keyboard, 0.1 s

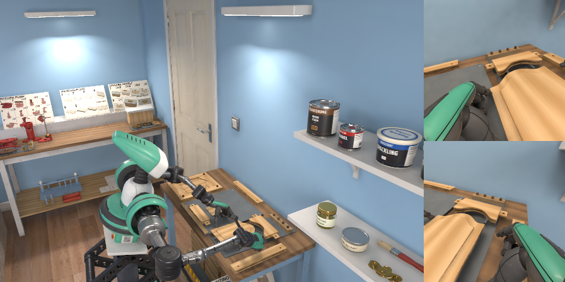R 149 1041 1240, -22 87 44, 90 0 43, 71, tips 15 -12 123, 15 106 124, 6 43 75, -10 40 66, -21 39 60. L 49 1064 1448, 21 87 -44, -90 0 -44, 72, tips 15 12 123, 15 -106 124, 6 -44 74, -10 -40 66, -22 -39 59. Base. Camera 1089, -1 38 93, 100 2 0

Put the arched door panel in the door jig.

R> x1 L> d1 s2 x1
